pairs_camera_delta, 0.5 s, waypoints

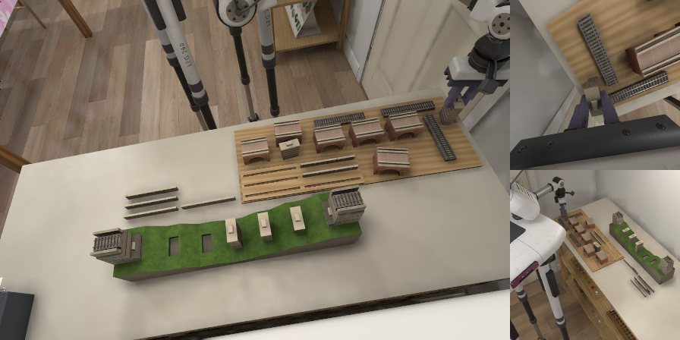R 504 -171 708, 12 48 87, -99 -4 16, 22. Base. Camera 670, -12 -47 -87

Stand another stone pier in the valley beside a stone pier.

position x=-27 y=-14 z=-48 rotation rx=-0.1 ry=-0.1 rz=-0.2 grip=-5 | base forward=+0 left=+0 turn_left=+0.0
